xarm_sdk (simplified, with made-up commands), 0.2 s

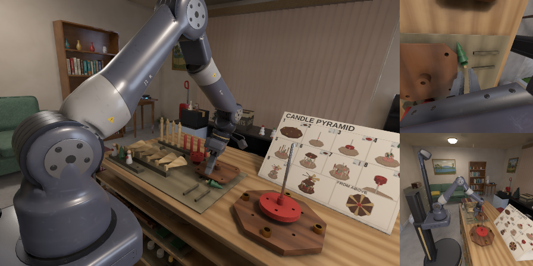R 500 -24 945, -25 12 -96, -92 -33 20, 14. Base. Camera -52 -377 1287, 77 57 -30, 61 -79 7
arm.set_servo_cartesian([500.3, -24.0, 945.2, 168.2, 11.3, -72.8])
arm.set_gripper_position(105)
base.move(0.0, 0.0, 0.0)

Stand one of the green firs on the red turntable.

arm.set_servo_cartesian([500.4, -24.3, 940.3, 168.3, 11.2, -72.9])
base.move(0.1, 0.2, 0.0)
